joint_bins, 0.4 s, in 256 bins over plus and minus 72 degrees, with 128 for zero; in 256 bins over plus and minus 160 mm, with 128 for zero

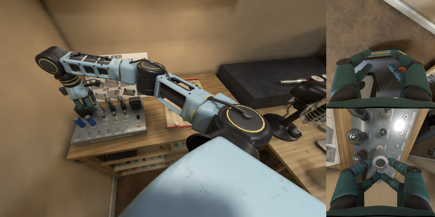R joints 87 10 -76 54 79 -99 -112, 587 -70 1009, 0 0 -100, -90 43 0, 27, tips 18 -22 131, 19 21 131, -19 6 126, -19 -7 127. L joints -1 30 -87 42 -152 13 50, 51 316 417, -10 0 -99, 98 -17 -10, 40, tips 19 28 131, 19 -28 131, -19 -28 131, -19 27 131. Torso joints 703. Base. Head -47 50. Camera 105 -55 1399, 44 -47 -77, -73 -68 0

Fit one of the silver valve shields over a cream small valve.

127 127 127 124 128 129 126 29 128 128 128 128 128 128 128 128 128 128 128 128 128 128 128 128 128 128 128 91 128 128 128 128 128 128 128 128 128 128 128 128 128 128 128 128 128 128
